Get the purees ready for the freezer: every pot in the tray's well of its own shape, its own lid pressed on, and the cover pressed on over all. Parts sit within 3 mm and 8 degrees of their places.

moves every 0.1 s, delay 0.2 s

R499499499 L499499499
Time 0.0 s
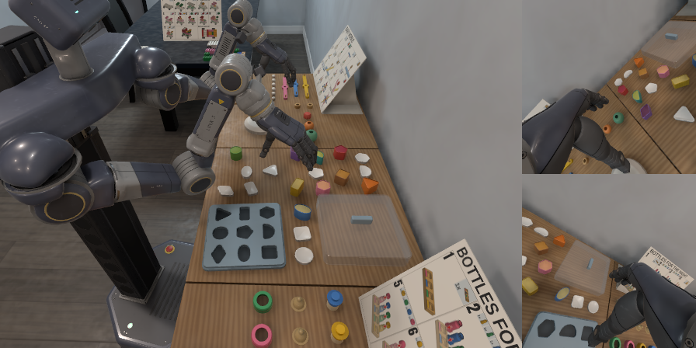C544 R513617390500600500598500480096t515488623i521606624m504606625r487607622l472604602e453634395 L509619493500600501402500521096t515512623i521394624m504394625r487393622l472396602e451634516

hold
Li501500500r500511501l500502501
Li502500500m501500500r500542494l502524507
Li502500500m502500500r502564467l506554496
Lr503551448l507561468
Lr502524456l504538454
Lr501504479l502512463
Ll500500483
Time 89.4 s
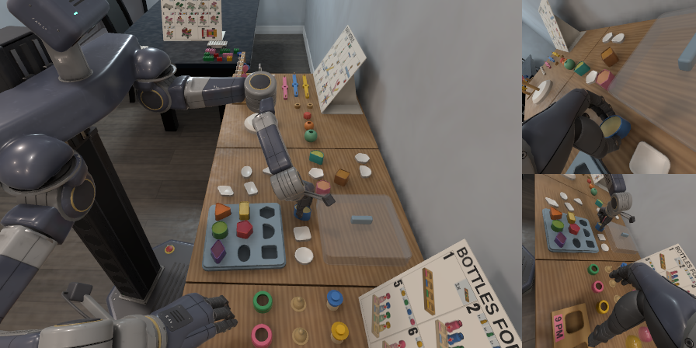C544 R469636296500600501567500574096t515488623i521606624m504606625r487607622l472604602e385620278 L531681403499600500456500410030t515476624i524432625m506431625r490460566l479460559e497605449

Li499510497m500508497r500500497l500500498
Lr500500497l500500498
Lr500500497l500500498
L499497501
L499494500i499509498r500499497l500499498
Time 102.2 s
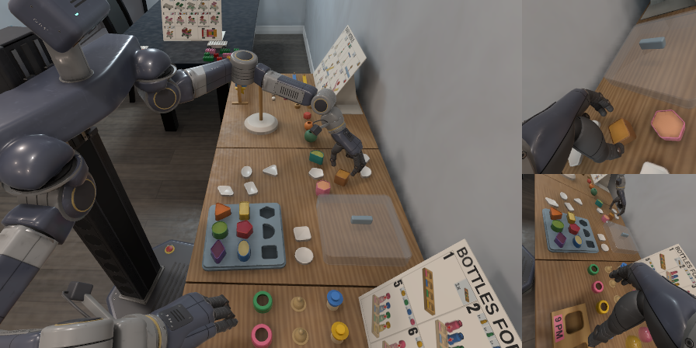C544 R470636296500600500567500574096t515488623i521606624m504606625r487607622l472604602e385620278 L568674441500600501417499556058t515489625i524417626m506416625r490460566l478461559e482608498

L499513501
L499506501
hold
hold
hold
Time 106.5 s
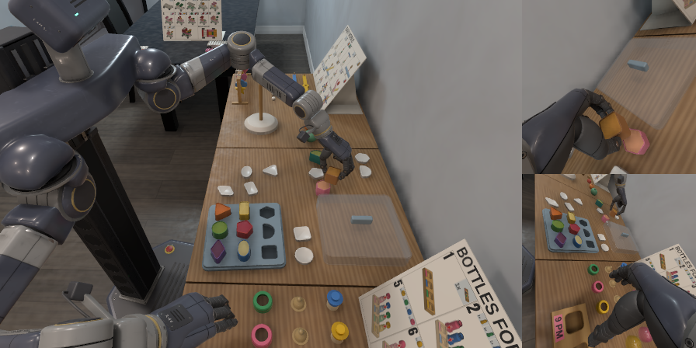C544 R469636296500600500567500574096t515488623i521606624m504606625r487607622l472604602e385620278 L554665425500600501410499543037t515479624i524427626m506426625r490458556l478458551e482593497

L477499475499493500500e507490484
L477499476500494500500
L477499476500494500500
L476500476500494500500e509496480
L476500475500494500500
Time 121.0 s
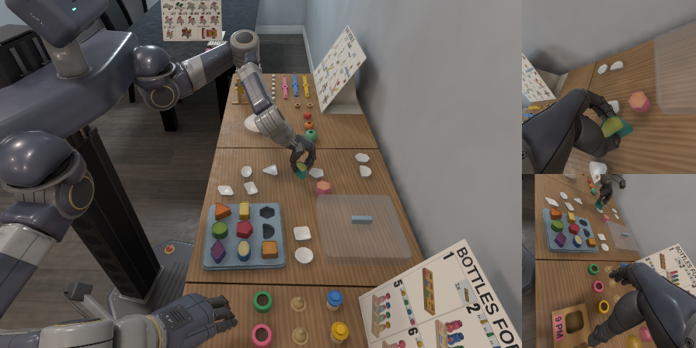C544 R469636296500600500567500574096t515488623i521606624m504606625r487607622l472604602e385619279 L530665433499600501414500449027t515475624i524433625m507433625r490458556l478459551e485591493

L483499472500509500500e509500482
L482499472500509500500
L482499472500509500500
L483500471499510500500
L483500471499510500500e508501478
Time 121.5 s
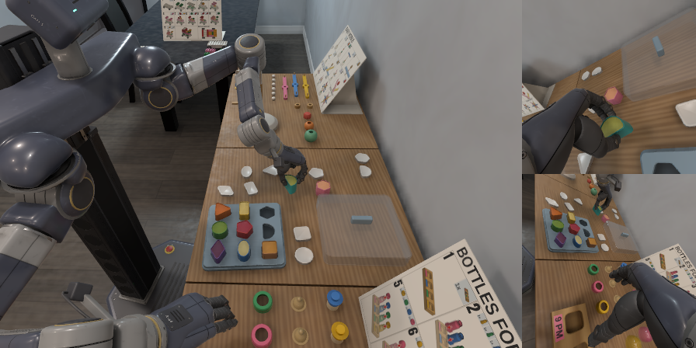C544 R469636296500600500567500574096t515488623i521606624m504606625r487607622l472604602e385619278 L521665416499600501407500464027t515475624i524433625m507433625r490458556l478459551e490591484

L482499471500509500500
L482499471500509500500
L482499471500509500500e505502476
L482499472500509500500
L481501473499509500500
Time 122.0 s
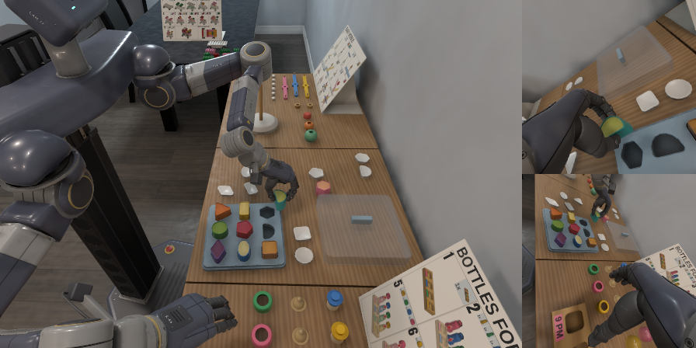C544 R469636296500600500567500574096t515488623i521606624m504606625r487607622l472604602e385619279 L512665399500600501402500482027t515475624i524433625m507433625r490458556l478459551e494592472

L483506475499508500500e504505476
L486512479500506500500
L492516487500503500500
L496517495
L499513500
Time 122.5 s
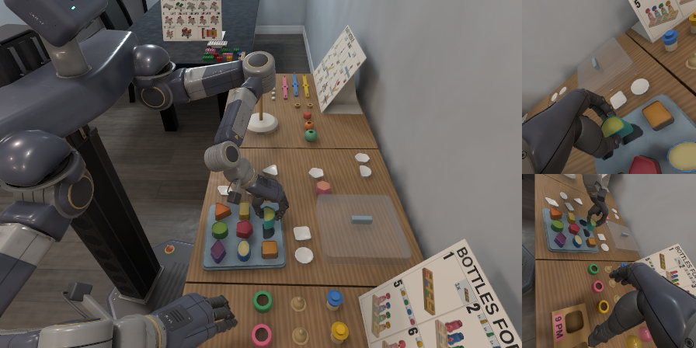C544 R469636296500600501567500574096t515488623i521606624m504606625r487607622l472604602e385619279 L503670385500600501400500496027t515475624i524433625m507433625r490458556l478459551e497596457

L499508502
L500503502
hold
hold
hold
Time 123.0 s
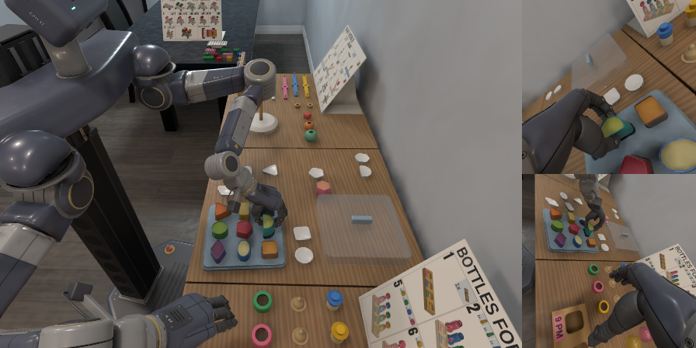C544 R469636296500600500567500574096t515488623i521606624m504606625r487607622l472604602e385619279 L503674385500600501400500496027t515475624i524433625m507433625r490458556l478459551e497599456

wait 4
L499501502t503482496r500499500
L500502502
L500502501501499500500
L500502501501498500500
L500503501
L500503502
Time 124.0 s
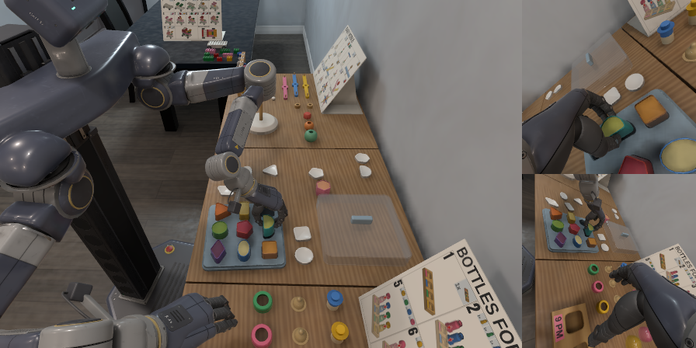C544 R469636296500600501567500574096t515488623i521606624m504606625r487607622l472604602e385619279 L503675385500600502400500495027t516475624i524433625m507433625r490457556l478459551e497600455

L499502502
L499502501
L499503501
L499503501
L499503501
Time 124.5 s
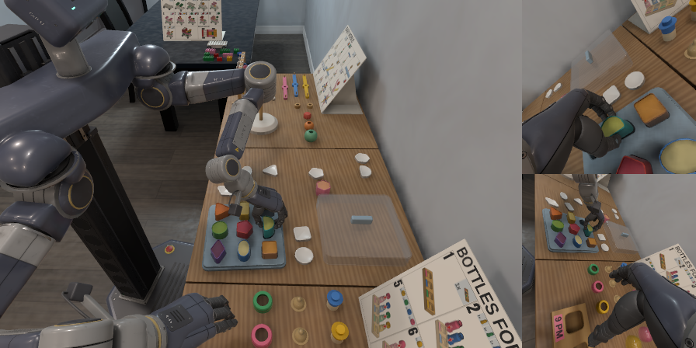C544 R469636296500600501567500574096t515488623i521606624m504606625r487607622l472604602e385619279 L503677385499600502400500494027t516475624i524433625m507433625r490457556l478459551e497601455

L499503501
L500502502
L500502502
L499502501
Lt501482495
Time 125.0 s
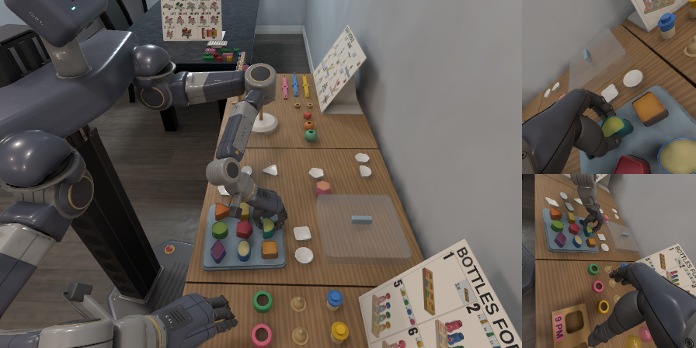C544 R469636296500600501567500574096t515488623i521606624m504606625r487607622l472604602e385619279 L503679385499600502400500494027t516475624i524433625m507433625r490457556l478459551e497602455

L499501501
L499501501
L499501501
hold
L500501501
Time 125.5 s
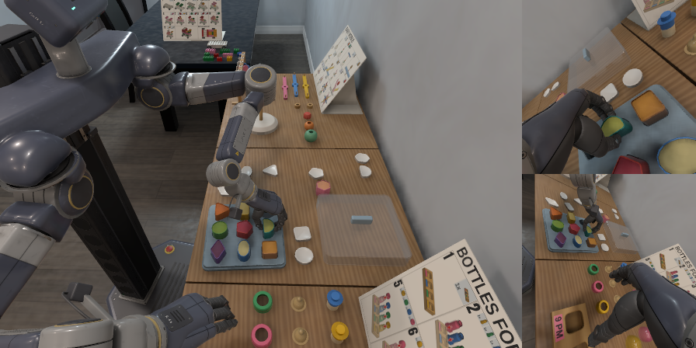C544 R469636296500600501567500574096t515488623i521606624m504606625r487607622l472604602e385619279 L503680385500600502400500494027t516475624i524433625m507433625r490457556l478459551e497603455

hold
L499501501
hold
L499502501
hold
L499499501
hold
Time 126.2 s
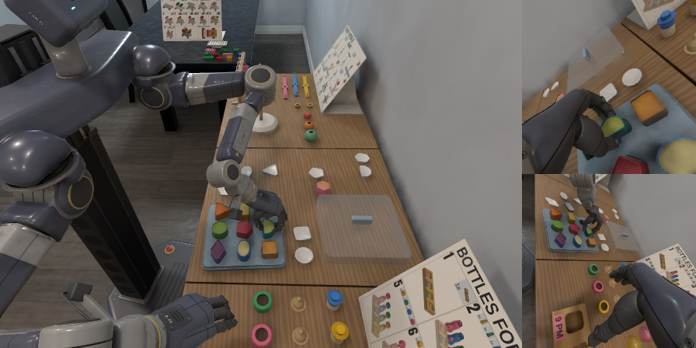C544 R469636296500600500567500574096t515488623i521606624m504606625r487607622l472604602e385619279 L503680385500600502400500494027t516475624i524433625m507433625r490457556l478459551e497603455

hold
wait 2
Lt500482495
Lt500486496i499508498m499507497
Lt500495499i499503500m500503499
Lt500501500i500499500m500499500
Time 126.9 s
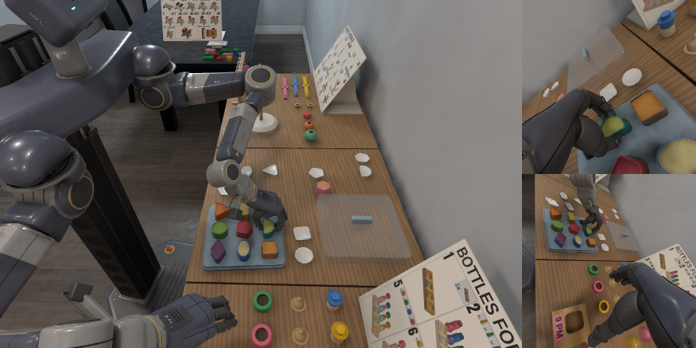C544 R469636296500600501567500574096t515488623i521606624m504606625r487607622l472604602e385619279 L503680385499600502400500494027t516475624i524433625m507433625r490457556l478459551e497603455

Lt501502500i500498500m500498500
Lt501503500i500497500m500497500
Lt500504500i500496500m500496500
Li500495500m500495500r500502504l501502502
Lt499502500m500497500r500501503l501502505
Li499498500r500503504l501502505
Lr500501505l500501503
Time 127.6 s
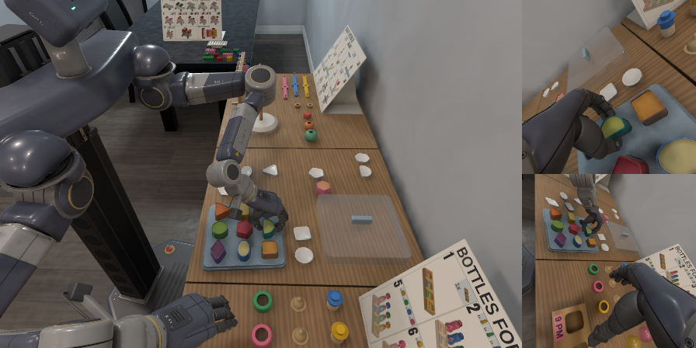C544 R469636296500600501567500574096t515488623i521606624m504606625r487607622l472604602e385619279 L503680385499600502400500494038t516480624i524427626m507427625r490458558l479460552e497603455

Ll500500502
Lr500500504l500500502
hold
Lr500500502l500500502
Ll500500502
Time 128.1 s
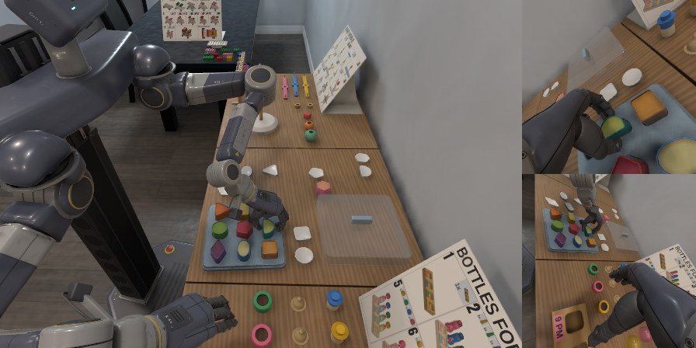C544 R469636296500600501567500574096t515488623i521606624m504606625r487607622l472604602e385619279 L503680385499600502400500494040t515481624i523426626m507426625r490460564l479461557e497603455

hold
L499496502
L499491502
L500484501
L501478501t500503500i500497500m500496500
L505473506t500510500i500490500m500489500
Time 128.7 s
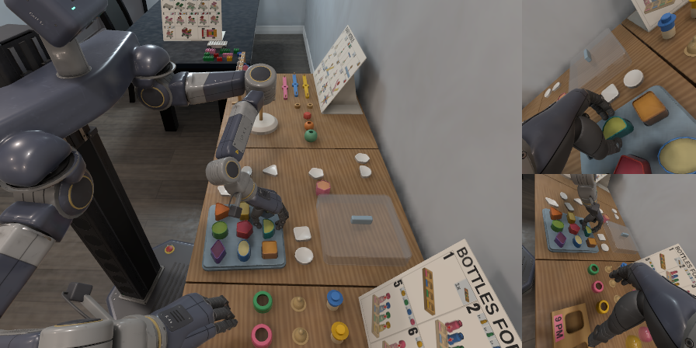C544 R469636296500600501567500574096t515488623i521606624m504606625r487607622l472604602e385619279 L503678385499600502400500494040t515481624i523426626m507426625r490460566l479461559e497602456

L511472512500501500500
L519480518
L525490523500501500500e494490530
L528497526500502500500i500499500
L528499526500502500500
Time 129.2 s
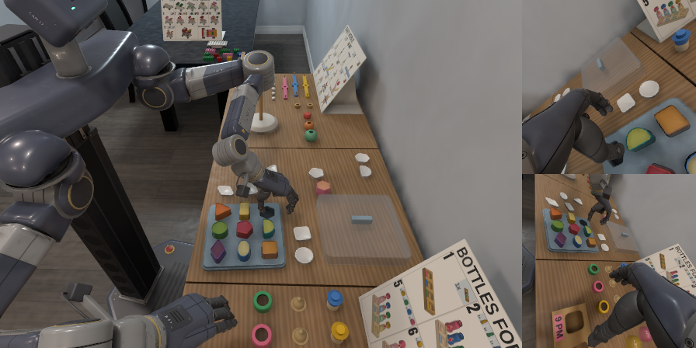C544 R469636296500600501567500574096t515488623i521606624m504606625r487607622l472604602e385619279 L510665391499600502400500495059t515490624i524416626m507416625r490460566l479461559e496596464

L528498525e492497528
L527499525499501500500
L526500526499502500500
L526500527500502499500e490499523
L526499526500501499500
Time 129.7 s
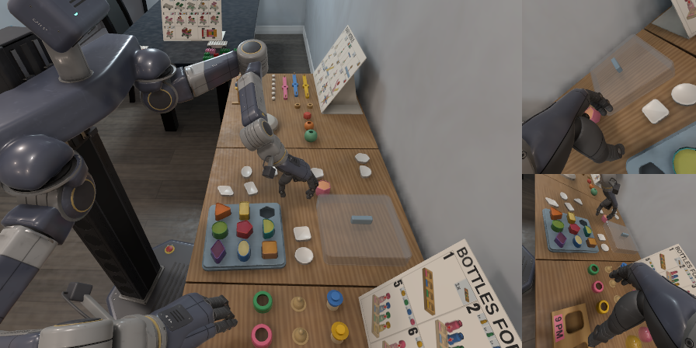C544 R469636296500600501567500574096t515488623i521606624m504606625r487607622l472604602e385620278 L525665405499600501400499498060t515491624i524416626m507416625r490460566l479461559e491594480

L526499526500501500500
L526499526499501500500e491500517
L527500525499502499500
L526504524
L524510523500501500500
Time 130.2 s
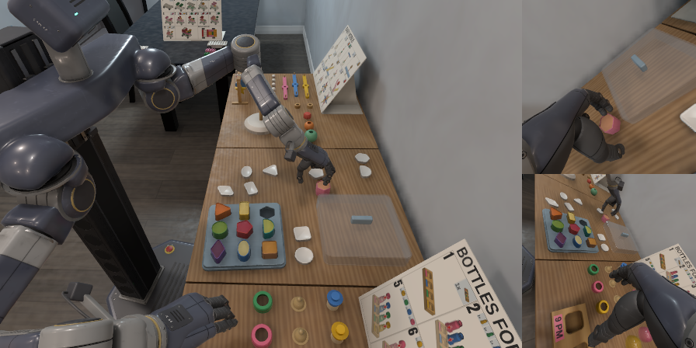C544 R469635296500600501567500574096t515488623i521606624m504606625r487607622l472604602e385620278 L542665421500600501400500502060t515491624i524416626m507416625r490460566l479461559e485594493

L518519517e499511504
L510526510
L504527503
L501523501
L499516500
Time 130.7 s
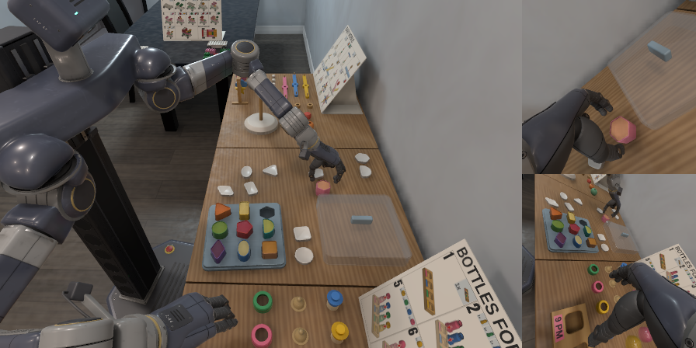C544 R470636296500600500567500574096t515488623i521606624m504606625r487607622l472604602e385620278 L550675428499600501400499503060t515491624i524416626m507416625r490460566l479461559e484599496

L499510500e501504498
Re501499500
L499500501
hold
hold
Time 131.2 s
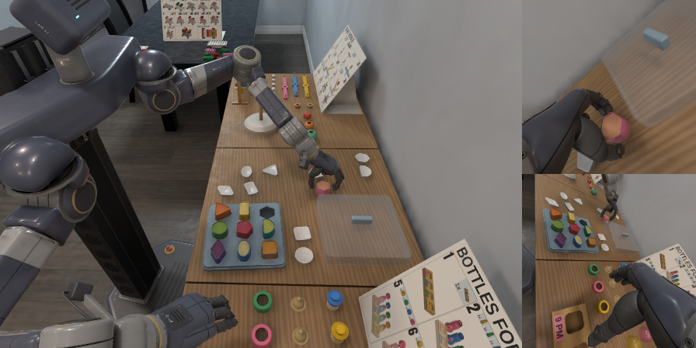C544 R470635296500600500567500574096t515488623i521606624m504606625r487607622l472604602e386620278 L550681428500600501400500503060t515491624i524416626m507416625r490460566l479461559e485604495

L499499499t500496500i500503500m500503500
L499500498i500501500m500502500
Lt500491500i500504500m500504500r500500498l500500499
Lt500496500i500505500m500505500r500500501l501500500
Lt500496500m500505500r500500501
